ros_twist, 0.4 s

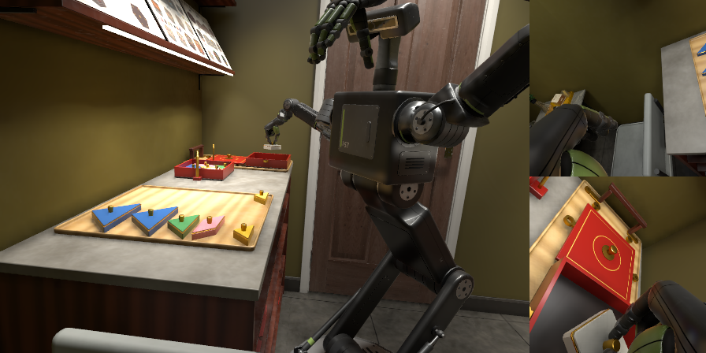R -1 -823 994, -17 -18 -97, 72 -70 0, 2, tips 15 34 124, 16 57 125, 6 45 63, -11 43 56, -22 41 51. L 340 253 1277, 0 0 -100, -100 0 0, 96, tips 15 12 123, 21 -106 124, 4 -106 125, -13 -107 122, -28 -104 102. Base. Camera 705 789 1196, -38 -90 -22, -93 38 4

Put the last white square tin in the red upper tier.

right_twist: {linear: {x: -0.092, y: -0.037, z: -0.092}, angular: {x: -0.01, y: 0.00, z: -0.07}}
right_gripper: {position: 0.000}
right_thumb: {thumb_x: 0.000, thumb_y: 0.000, thumb_z: 0.000}
right_index: {index_x: 0.000, index_y: 0.000, index_z: 0.000}
right_middle: {middle_x: 0.000, middle_y: 0.000, middle_z: 0.000}
right_ring: {ring_x: 0.000, ring_y: 0.000, ring_z: 0.000}
right_little: {little_x: 0.000, little_y: 0.000, little_z: 0.000}
left_twist: {linear: {x: 0.000, y: 0.000, z: 0.000}, angular: {x: 0.00, y: 0.00, z: 0.00}}
left_gripper: {position: 0.096}
left_thumb: {thumb_x: 0.000, thumb_y: 0.000, thumb_z: 0.000}
left_index: {index_x: 0.000, index_y: 0.000, index_z: 0.000}
left_middle: {middle_x: 0.000, middle_y: 0.000, middle_z: 0.000}
left_ring: {ring_x: 0.000, ring_y: 0.000, ring_z: 0.000}
left_little: {little_x: 0.000, little_y: 0.000, little_z: 0.000}
cmd_vel: {linear: {x: 0.000, y: 0.000}, angular: {z: 0.000}}
